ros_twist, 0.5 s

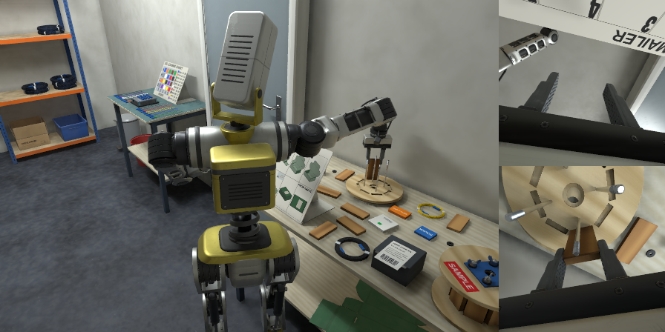R 383 -633 916, 0 0 -100, 26 97 0, 45. L 312 -224 1121, 50 -87 0, 87 50 0, 65. Base. Camera -932 86 1620, 88 -11 -46, -13 -99 -2

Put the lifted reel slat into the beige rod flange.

right_twist: {linear: {x: 0.000, y: 0.000, z: 0.004}, angular: {x: 0.00, y: -0.01, z: 0.00}}
right_gripper: {position: 0.035}
left_twist: {linear: {x: 0.000, y: 0.000, z: 0.000}, angular: {x: 0.00, y: 0.00, z: 0.00}}
left_gripper: {position: 0.065}
cmd_vel: {linear: {x: 0.000, y: 0.000}, angular: {z: 0.000}}
